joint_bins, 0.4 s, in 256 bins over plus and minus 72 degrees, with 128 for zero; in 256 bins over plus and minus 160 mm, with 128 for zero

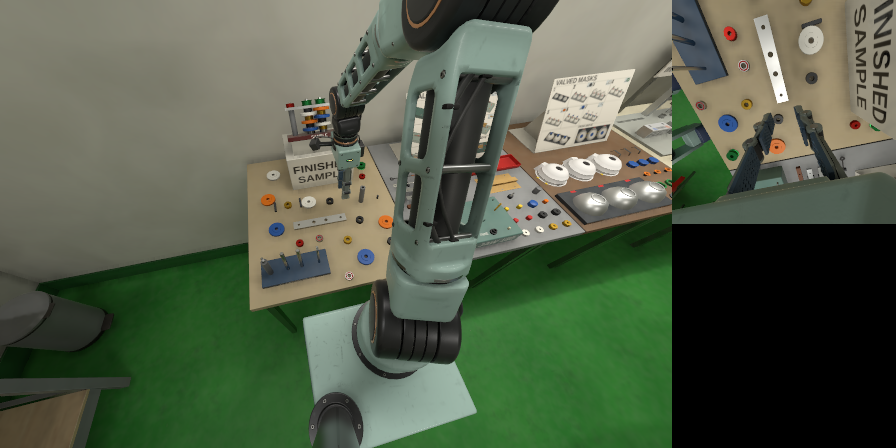R joints 18 26 18 111 -11 45 96, 478 -21 159, -1 0 -100, 100 1 -1, 38. Torso joints 380. Base. Camera -11 119 704, 54 -13 -83, -23 -97 0

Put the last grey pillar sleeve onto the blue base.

136 141 124 108 128 136 113 70 128 128 128 128
